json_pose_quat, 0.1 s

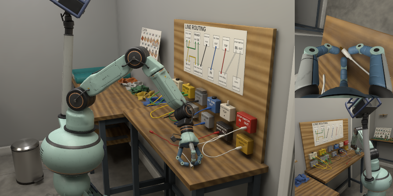R 371 -474 12, -16 -64 -76, 18 73 -66, 25, tips 0 -20 133, 18 10 133, -18 10 133. Base. Camera -231 -1573 714, 33 90 -29, 94 -35 -2
{"arm": {"position": [0.371, -0.474, 0.012], "rotation": [0.043, -0.112, -0.930, 0.347], "gripper": 0.025, "thumb": [0.000, -0.020, 0.133], "index": [0.018, 0.010, 0.133], "middle": [-0.018, 0.010, 0.133]}, "base": [0.000, 0.000, 0.000]}

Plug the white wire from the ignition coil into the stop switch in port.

{"arm": {"position": [0.371, -0.473, 0.009], "thumb": [0.000, -0.020, 0.132], "index": [0.018, 0.011, 0.132], "middle": [-0.018, 0.011, 0.133]}}
